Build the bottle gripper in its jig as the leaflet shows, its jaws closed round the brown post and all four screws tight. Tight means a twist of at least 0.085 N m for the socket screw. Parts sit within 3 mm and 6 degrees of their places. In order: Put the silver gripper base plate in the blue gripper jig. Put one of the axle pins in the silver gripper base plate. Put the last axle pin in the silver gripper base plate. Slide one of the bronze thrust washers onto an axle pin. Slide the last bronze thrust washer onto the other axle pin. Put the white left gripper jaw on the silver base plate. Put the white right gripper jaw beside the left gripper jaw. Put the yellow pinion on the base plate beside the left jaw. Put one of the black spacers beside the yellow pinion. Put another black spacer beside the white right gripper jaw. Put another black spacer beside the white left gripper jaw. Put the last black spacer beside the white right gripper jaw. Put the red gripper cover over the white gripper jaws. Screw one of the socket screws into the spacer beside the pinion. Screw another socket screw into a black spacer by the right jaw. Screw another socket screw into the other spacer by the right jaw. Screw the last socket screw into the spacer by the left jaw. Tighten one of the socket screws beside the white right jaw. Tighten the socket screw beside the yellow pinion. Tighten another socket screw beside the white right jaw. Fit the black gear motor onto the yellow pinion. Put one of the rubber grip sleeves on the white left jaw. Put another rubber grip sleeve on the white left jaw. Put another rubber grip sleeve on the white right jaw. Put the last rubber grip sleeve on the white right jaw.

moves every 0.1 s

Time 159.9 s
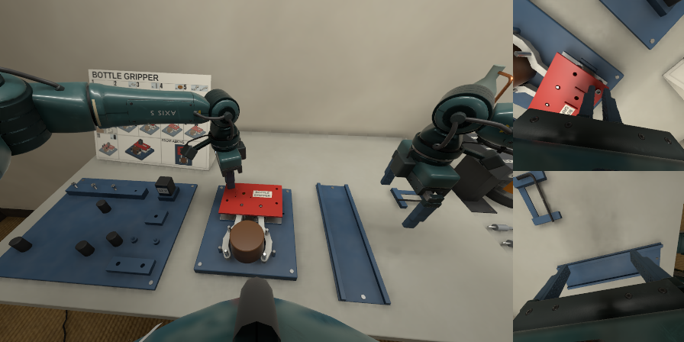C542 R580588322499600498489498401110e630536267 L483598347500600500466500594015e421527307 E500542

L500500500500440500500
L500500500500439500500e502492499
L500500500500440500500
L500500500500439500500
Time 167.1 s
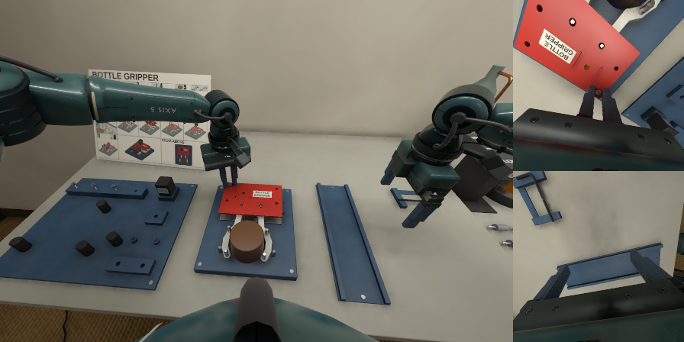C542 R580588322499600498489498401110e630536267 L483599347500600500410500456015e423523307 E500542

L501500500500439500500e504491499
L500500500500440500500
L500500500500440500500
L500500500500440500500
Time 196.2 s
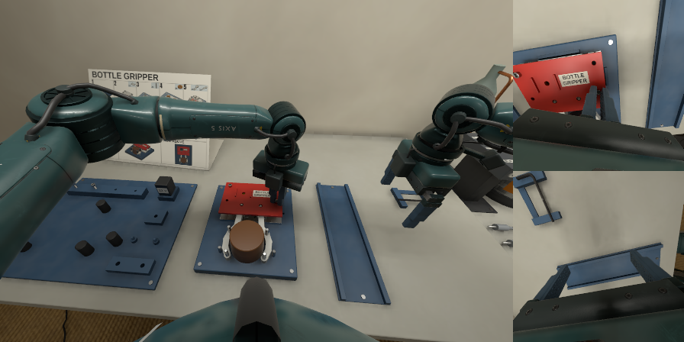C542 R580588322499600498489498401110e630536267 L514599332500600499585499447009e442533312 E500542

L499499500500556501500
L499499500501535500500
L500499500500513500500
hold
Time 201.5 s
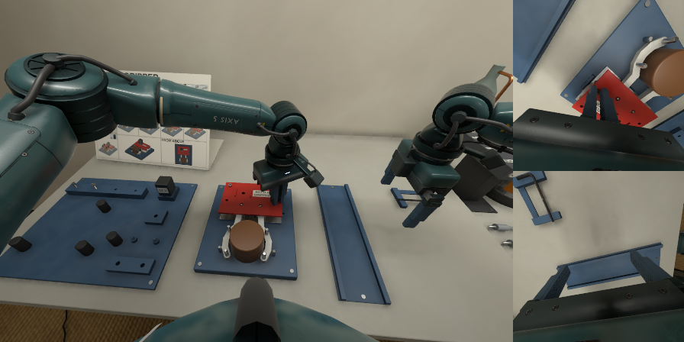C542 R580588322499600498489498401110e630536267 L514598332500600499406500467008e445524310 E500542

L500500501500560500500
L500500501500560499500
L501500501500561499500
L501500501501561500500
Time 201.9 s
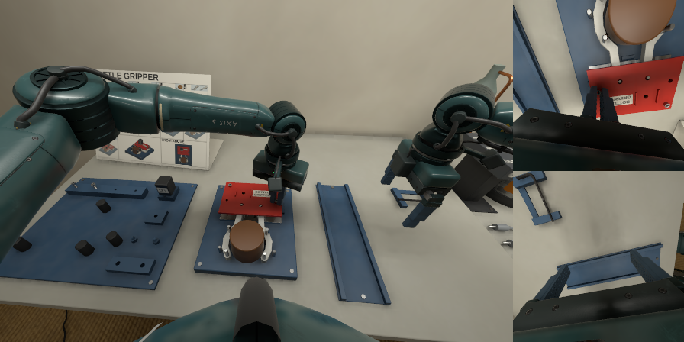C542 R580588322499600498489498401110e630536267 L514598332500600499415500553008e444527311 E500542

L501500501501561500500e498502500
L501500500500560500500
L501500500500560500500
L501500500500560499500
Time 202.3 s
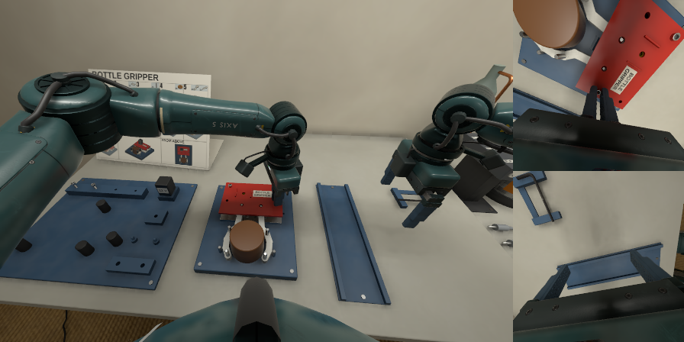C542 R580588322499600498489498401110e630536267 L514598332500600500488500599008e443529311 E500542

L501500500500561500500
L501499500500560500500
L501499500500561500500
L500499500500561500500
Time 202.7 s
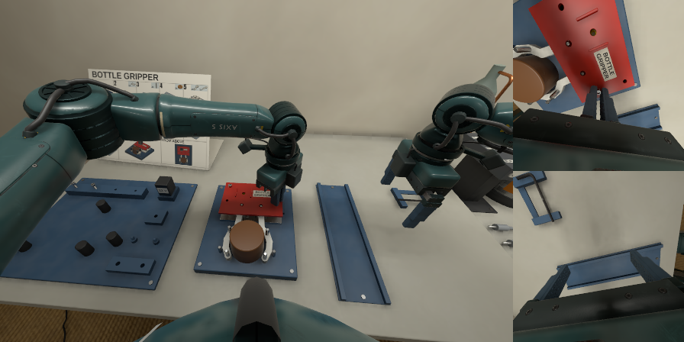C542 R580588322499600498489498401110e630536267 L514598332500600500570500571008e443531311 E500542

L500499499500560500500
L500499499500560500500
L500500500500560500500
L500500500500561500500
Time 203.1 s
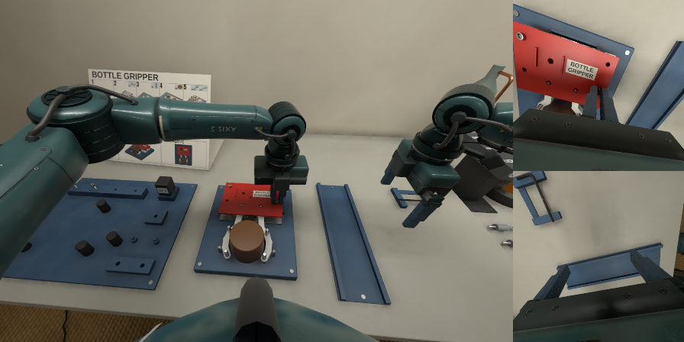C542 R580588322499600498489498401110e630536267 L514598332500600500600500490008e442533312 E500542

L500499500500561500500
L500499500500561501500e502498500
L499499500500560501500
L499499500500547500500
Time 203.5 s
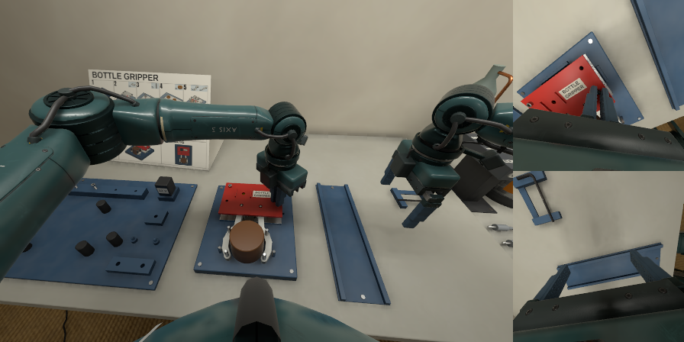C542 R580588322499600498489498401110e630536267 L514599332500600500556500417008e442534312 E500542

L499499500500523500500
hold
L500499500500501500500
hold
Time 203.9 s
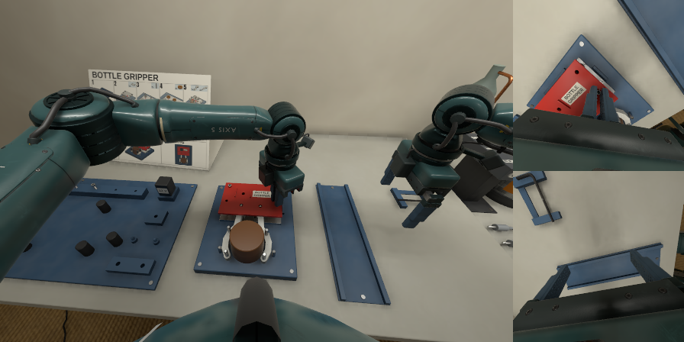C542 R580588322499600498489498401110e630536267 L514599332500600499546499411008e442534312 E500542

hold
L500499500500500500510
L500499500500500500507
hold
hold
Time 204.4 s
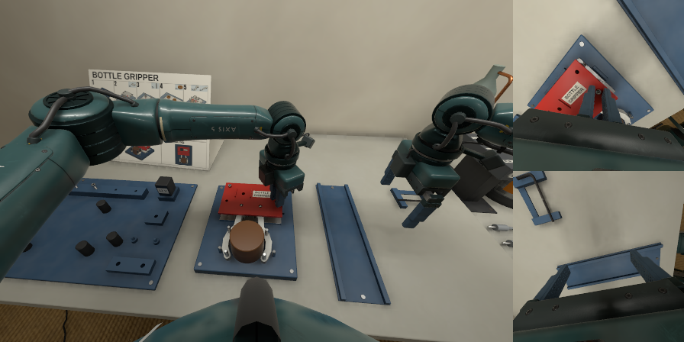C542 R580588322499600498489498401110e630536267 L514598332500600500546499411015e442534312 E500542

L500501500500486500500
L500501500500463500500
L500500500500446500500
L500500500500440500500
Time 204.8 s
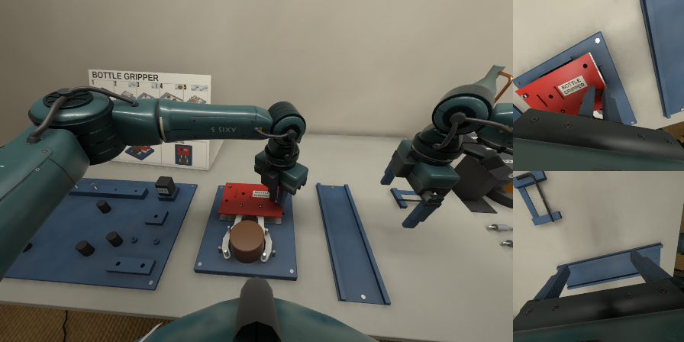C542 R580588322499600498489498401110e630536267 L514599332500600500581500441015e442534312 E500542

L500500500500439500500
L500500500500440500500
L500500500500439500500e502495500
L500500500500440500500
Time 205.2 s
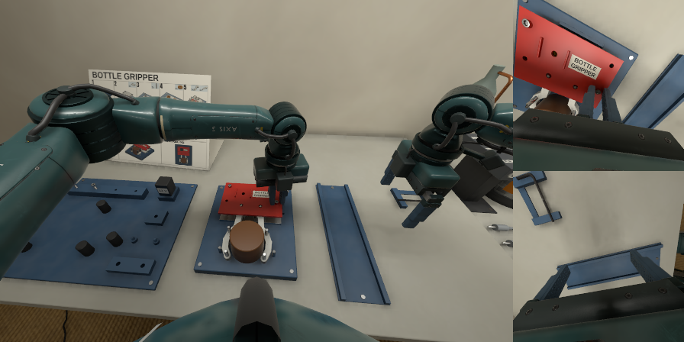C542 R580588322499600498489498401110e630536267 L514599332500600500596500527015e443533312 E500542

L500500500500440499500
L500500500500440499500
L500500500500439500500e501494499
L500500500500439500500
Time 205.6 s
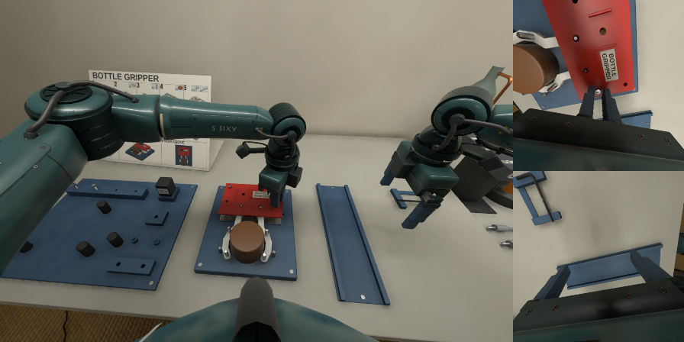C542 R580589322499600498489498401110e630537267 L514599332500600500550500587015e443531311 E500542

L500500500500439500500
L500499500500440499500
L500500500500440500500
L500500500500440500500
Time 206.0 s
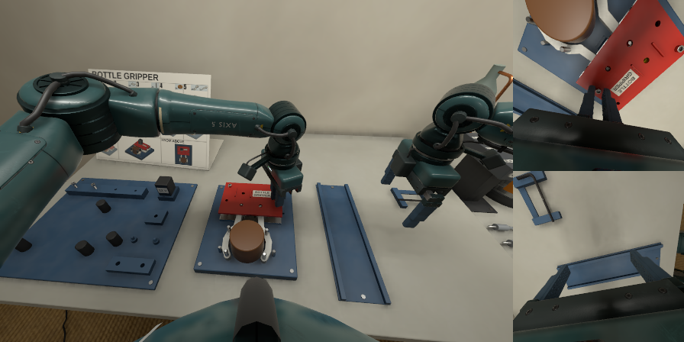C542 R580588322499600498489498401110e630536267 L514598332500600500453500588015e443529311 E500542

L500500500500440500500e502492499
L500500500500440500500
L500500500500439500500
L500501499500440500500
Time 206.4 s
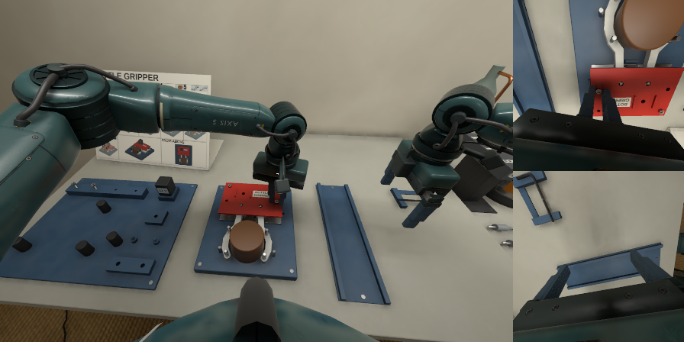C542 R580588322499600498489498401110e630536267 L514599332500600500402500519015e444526311 E500542

L500500500500439500500
L500500500500440500500
L500500500500440500500e503490498
L500500499500440500500
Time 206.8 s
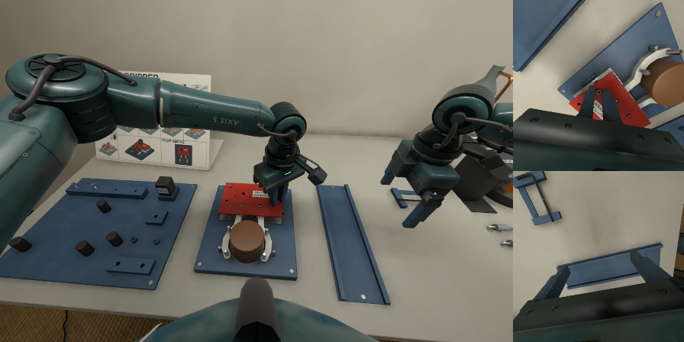C542 R580588322499600498489498401110e630536267 L514599332500600500418500443015e445523310 E500542

L500500500500439500500
L500500500500439500500
L500499500500453500485
L500500500500477500500
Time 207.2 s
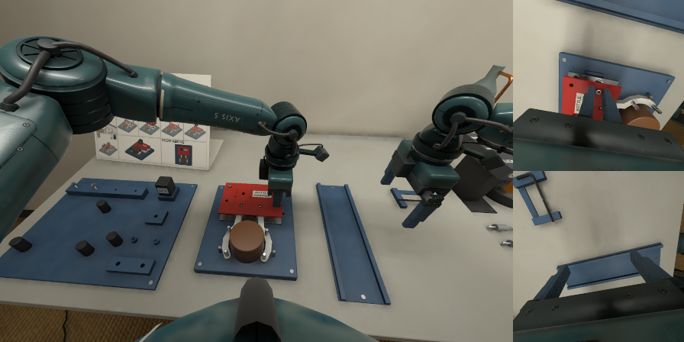C542 R580588322499600498489498401110e630536267 L514598332500600500491500400015e446520310 E500542

L500500500500494500500
hold
L500500500500514500500
L500500500500538500500
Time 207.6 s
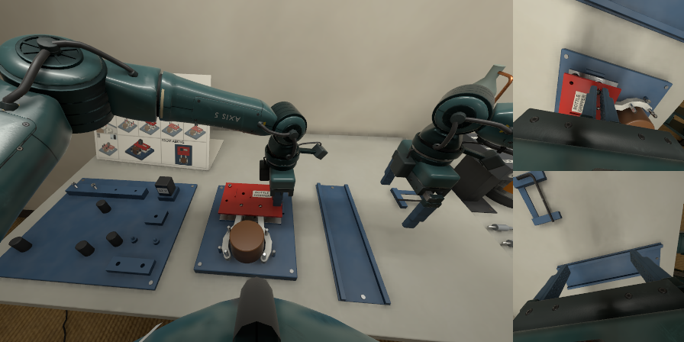C542 R580588322499600498489498401110e630536267 L514598332500600500495500400009e446520310 E500542

L500500500500554500500
L500500500500560500500
L500500500500560500500
L500500500500560500500
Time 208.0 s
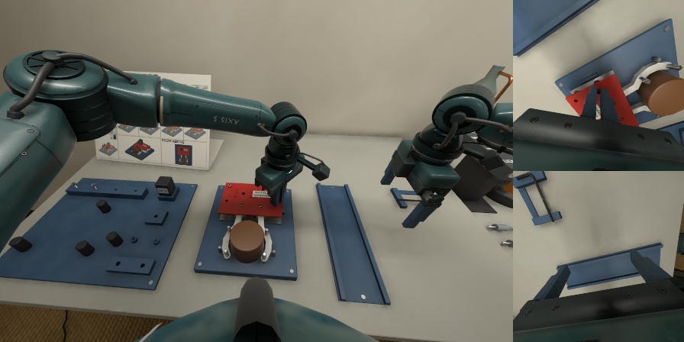C542 R580588322499600498489498401110e630536267 L514599332500600500422500437009e445523310 E500542

L500500500500561500500
L501500501500561500500
L501500501500561500500
L501500500500560500500
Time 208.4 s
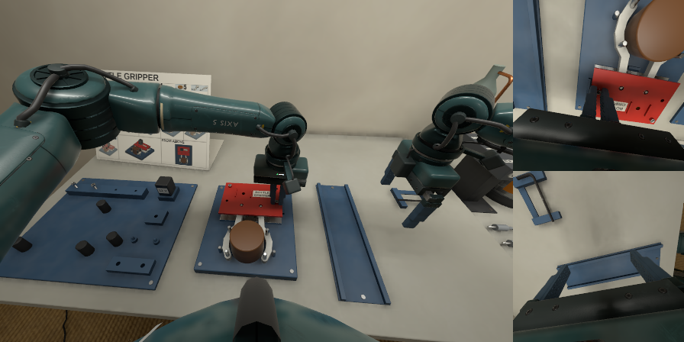C542 R580588322499600498489498401110e630536267 L514599332500600500402500521009e444527311 E500542

L500500500500561500500
L500500500500561500500e498502500
L500500500500561500500
L500500500500560500500
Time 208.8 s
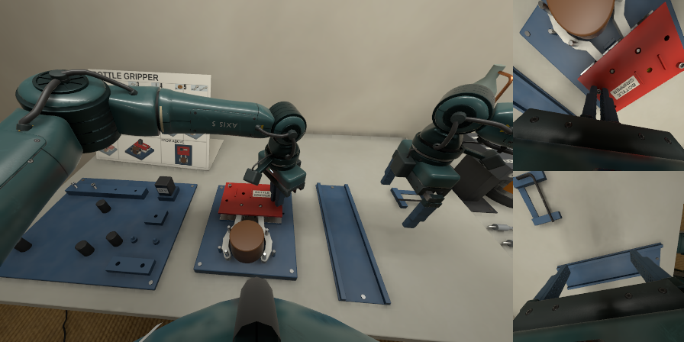C542 R580588322499600498489498401110e630536267 L514598332500600500456500590008e443528311 E500542

L500500500500561500500
L500500500500560500500
L500500500500561500500
L500500501500561500500
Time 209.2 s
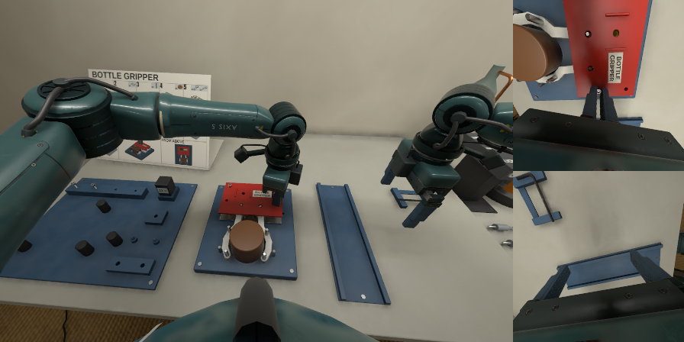C542 R580588322499600498489498401110e630536267 L514599332500600500532500595008e443531312 E500542

L500500501500560500500
L500500501500561500500
L500500501500561500500
L500500501501561500500
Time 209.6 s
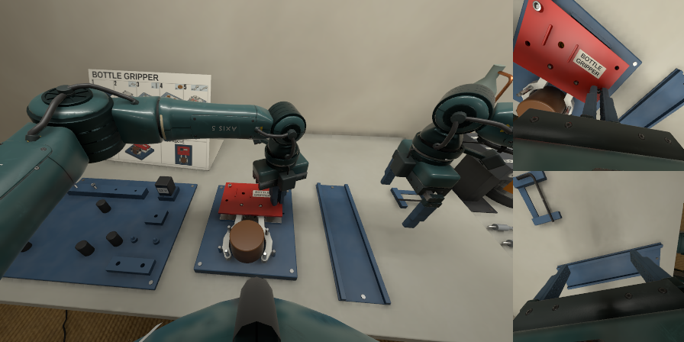C542 R580588322499600498489498401110e630536267 L514599332500600499594500534008e442533312 E500542

L500500501501560500500
L500500501500560500500
L501500501500560500500e501499500
L501500501501561500500
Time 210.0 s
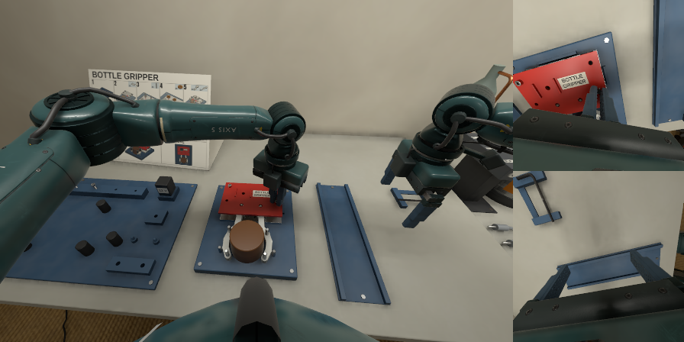C542 R580588322499600498489498401110e630536267 L514599332500600499579499439008e442534312 E500542

L501500501501547500500
L501500501500523500500
hold
hold
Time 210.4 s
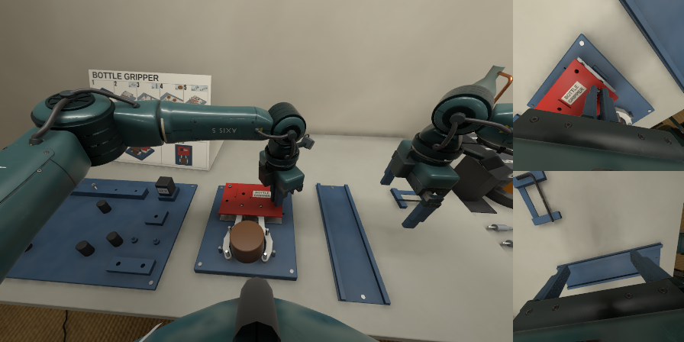C542 R580588322499600498489498401110e630536267 L514599332500600499546499411008e442535312 E500542

hold
L501500500501500499510
L501500500501500499507
L500500500500499500500
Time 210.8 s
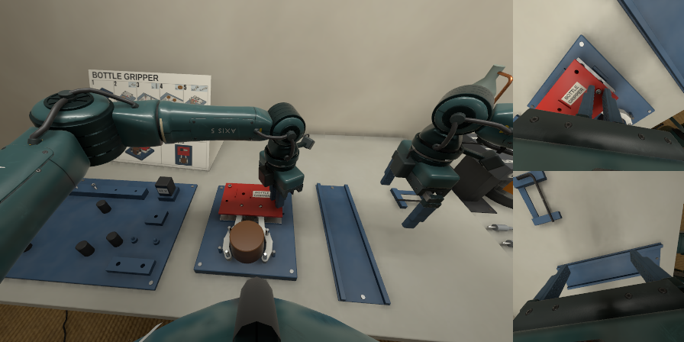C542 R580588322499600498489498401110e630536267 L514599332500600500545500411015e442535312 E500542

hold
L500500500500486500500
L500500500500463500500
L500500500500446500500
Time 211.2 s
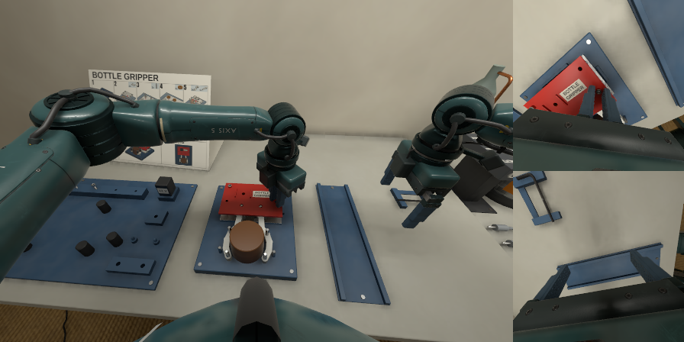C542 R580588322499600498489498401110e630536267 L514599332500600500566500425015e442534312 E500542

L501500500500440500500
L500500500500439500500
L500500500500440499500
L500500500500440499500e501495500
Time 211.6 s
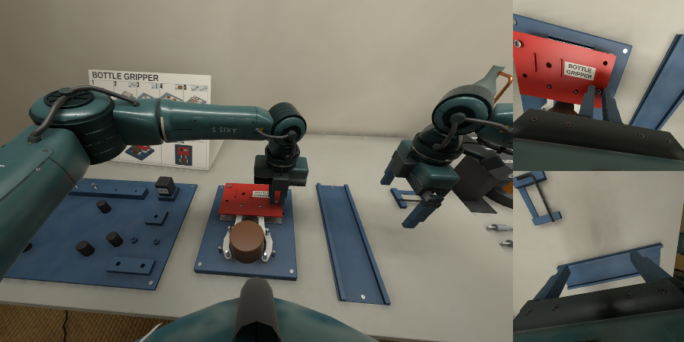C542 R580588322499600498489498401110e630536267 L514599332500600500600500505015e442534312 E500542

L500500500499440500500
L500500500500439500500
L500500500500439500500
L500500500500439500500
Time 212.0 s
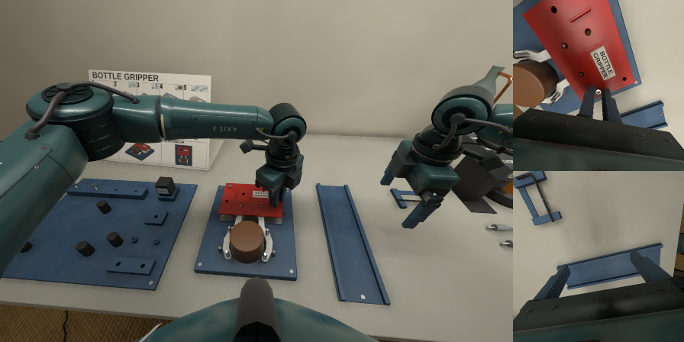C542 R580588322499600498489498401110e630536267 L514599332500600500567500574015e443532312 E500542

L500500500500440500500e500494499
L500500500500440500500
L500500499500440499500
L500500500500440500500
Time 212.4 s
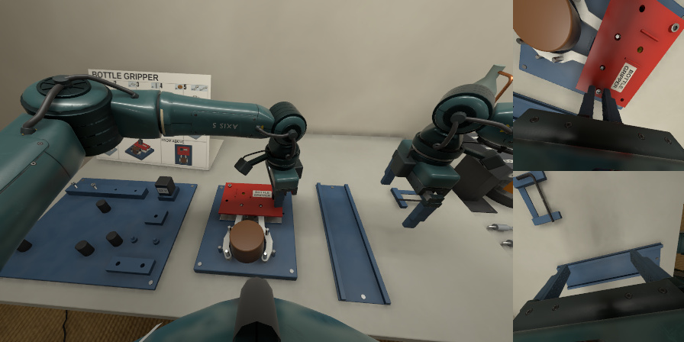C542 R580588322499600498489498401110e630536267 L514599332500600500474500596015e443530311 E500542

L500500500500439500500
L500500500500439500500
L500500500500440500500e502492499
L500500500500440500500
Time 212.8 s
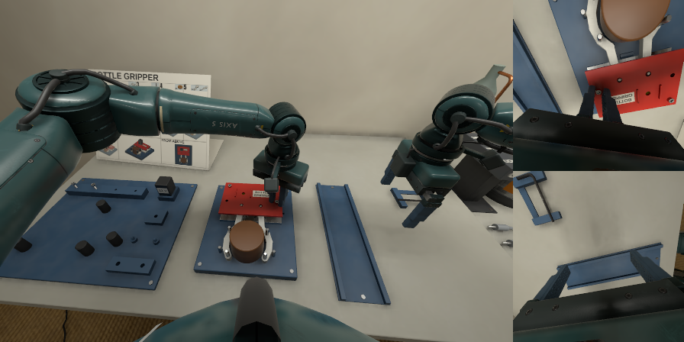C542 R580588322499600498489498401110e630536267 L514599332500600500408500539015e444527311 E500542

L500500500500440500500
L500500499500439500500
L500500500500440500500
L500500500500440500500
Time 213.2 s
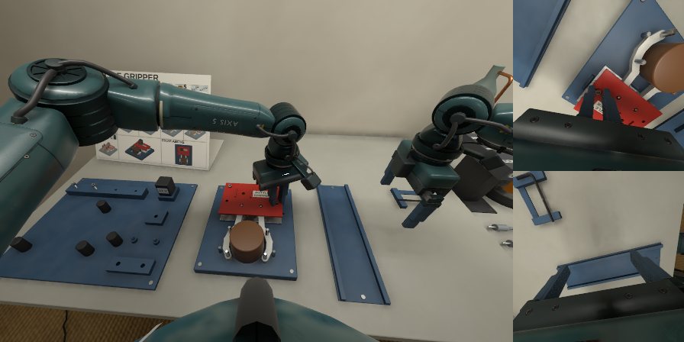C542 R580588322499600498489498401110e630536267 L514599332500600500412500453015e444525311 E500542

L500500500500439500500e504490498
L500500500500439500500
L500500499500440500500
L500500499500453500485
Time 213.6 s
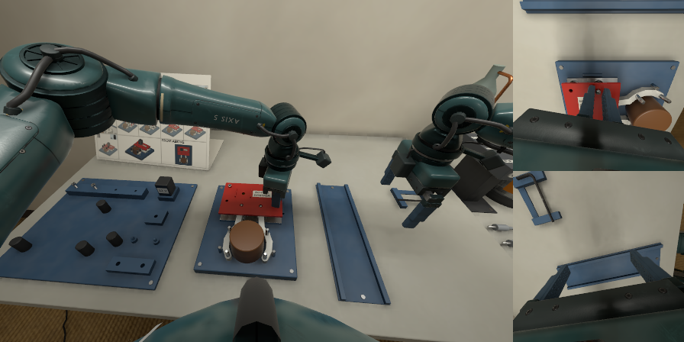C542 R580588322499600498489498401110e630536267 L514599332500600500471500404015e446521310 E500542

L500500500500477500500
L500500500499494500500
hold
L500500500500514500500
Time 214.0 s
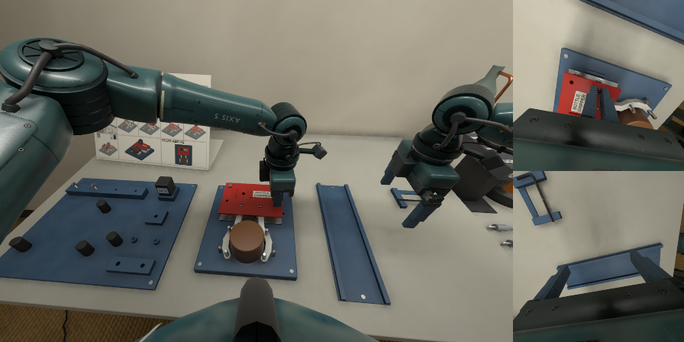C542 R580588322499600498489498401110e630536267 L514599332500600499503499400009e446520310 E500542

L500500500500537500500
L500500500500554500500
L500500500500559500500
L500500500500561500500
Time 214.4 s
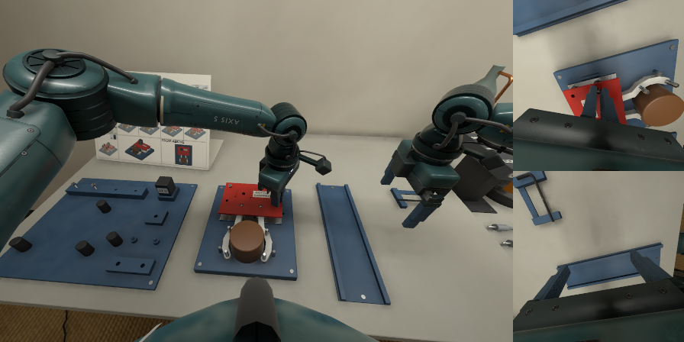C542 R580588322499600498489498401110e630536267 L514599332500600500439500421009e445523310 E500542

L500500500500561500500
L500500501500560500500
L500500501500560500500
L500500501500561500500
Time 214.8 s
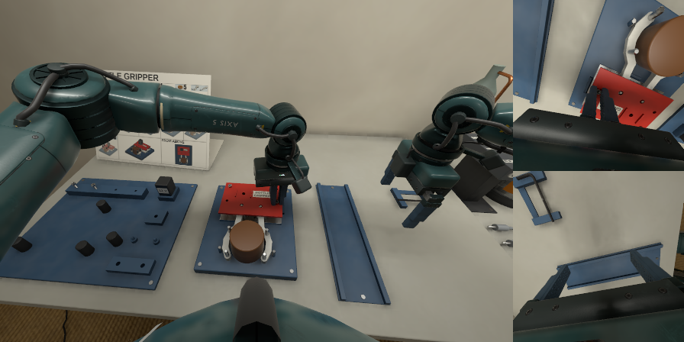C542 R580588322499600498489498401110e630536267 L514599332500600500400500499009e444527311 E500542

L500500500500561500500
L500500500500560500500
L500500500500561500500e499501500
L500500500500560500500
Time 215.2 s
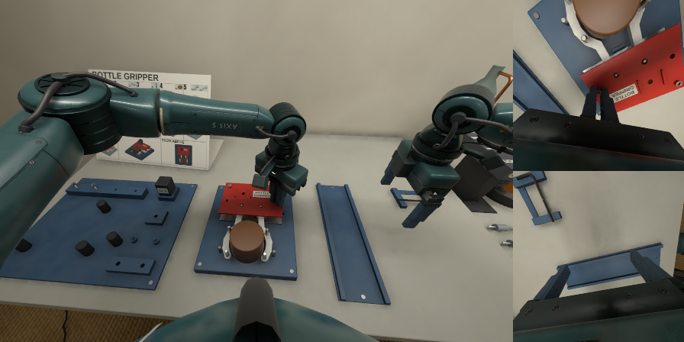C542 R580588322499600498489498401110e630536267 L514599332500600500428500570009e443529311 E500542

L500500500500561500500
L500500500500561500500
L500500500500561500500
L500500500500560500500
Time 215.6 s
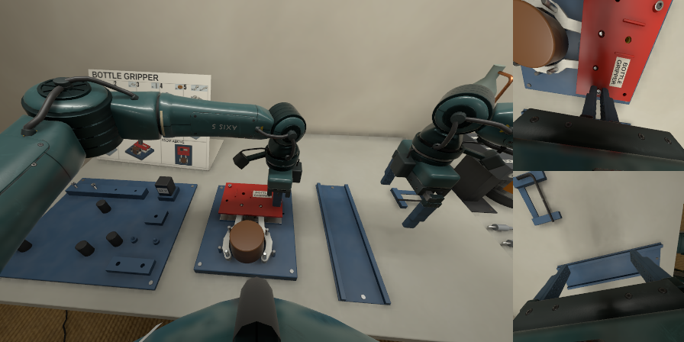C542 R580588322499600498489498401110e630536267 L514599332500600500522500598009e443531311 E500542

L500500500500560500500
L500500500500560500500
L500500500500561500500
L500500500500561500500
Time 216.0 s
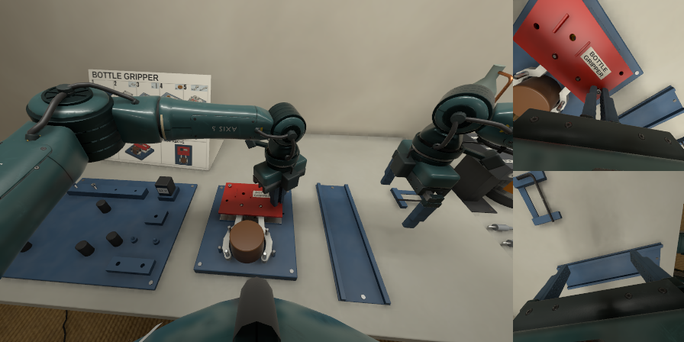C542 R580588322499600498489498401110e630536267 L514599332500600500589500545009e443533312 E500542

L500500500500561500500
L500499500500561500500
L500499500500560500500
L500500500500561500500
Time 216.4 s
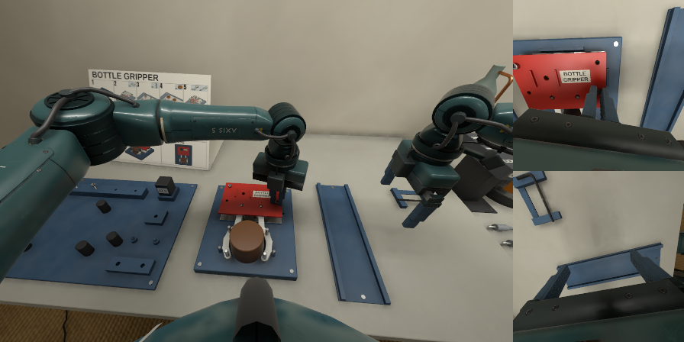C542 R580588322499600498489498401110e630536267 L514599332500600499591500458009e442534312 E500542

L500500500500561500500
L500499500500547500500
L500499500500523500500
L500499500500506500500
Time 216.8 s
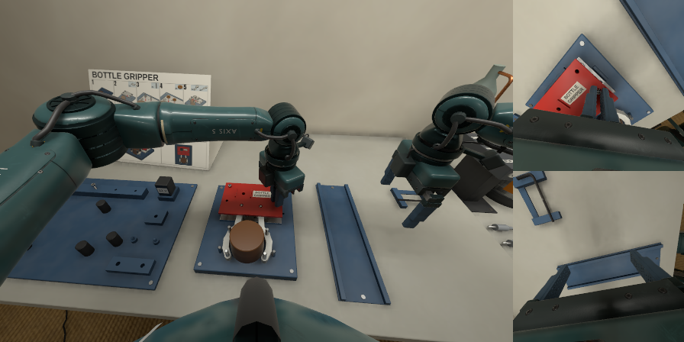C542 R580588322499600498489498401110e630536267 L514599332500600499546499411009e442535312 E500542

hold
hold
L500499500500500500510
L500499500500500500507
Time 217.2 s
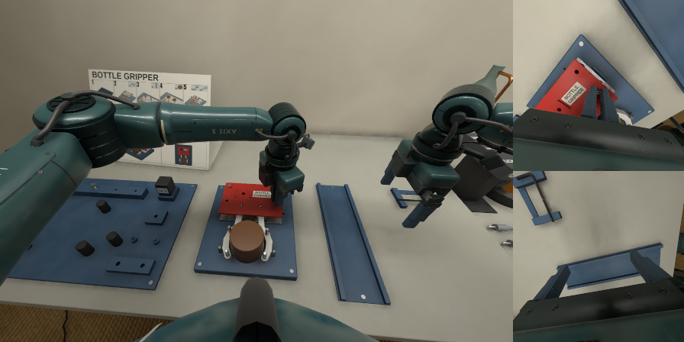C542 R580588322499600498489498401110e630536267 L514599332500600499546500411012e442535312 E500542

L500500500
hold
L500498500
L500494500500499500500
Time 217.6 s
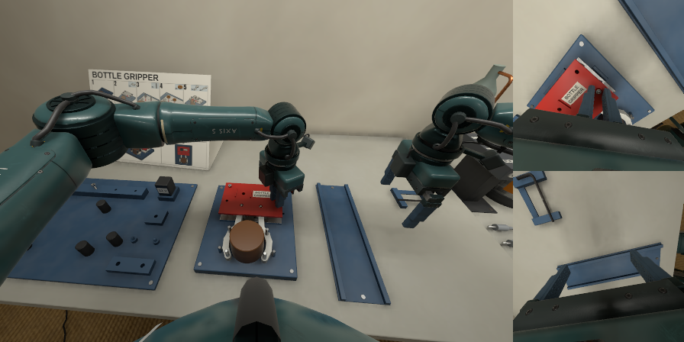C542 R580588322499600498489498401110e630536267 L514599332500600499546499411016e442535312 E500542

L496488501500496500500
L489483501500489500500e490488499
L477483503500480500500e478484497
L462487506500470500500e465489495
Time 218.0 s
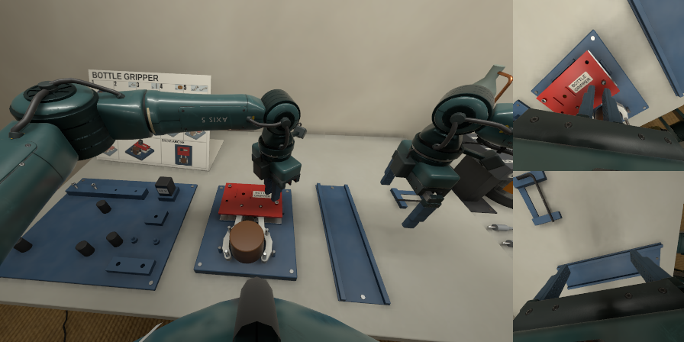C542 R580588322499600498489498401110e630536267 L509593333500600500560500420016e437531311 E500542

L450492508500464500507e456494492
L442496509500462500500e451496488
L438498509500460500500e447498483
L438499509500460500500e451497480
